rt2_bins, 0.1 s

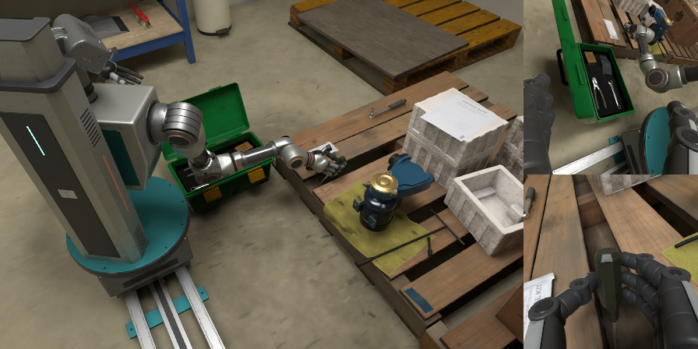R 423 -742 190, 42 -77 -48, -90 -40 -14, 21, tips 0 -21 145, 23 17 147, 0 18 147, -23 18 147. L 487 96 489, -3 -86 -51, -87 -23 43, 126, tips 0 76 145, 23 -74 147, 0 -74 147, -23 -74 147. Base. Camera -806 -661 1399, 68 13 -72, 15 -99 -4

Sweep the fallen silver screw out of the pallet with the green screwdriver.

0 128 128 128 128 128 128 243 128 128 128 128 128 128 128 128 128 128 128 128 128 128 128 128 128 128 0 128 128 128 128 128 128 128 128 128 128 128 128 128 128 128
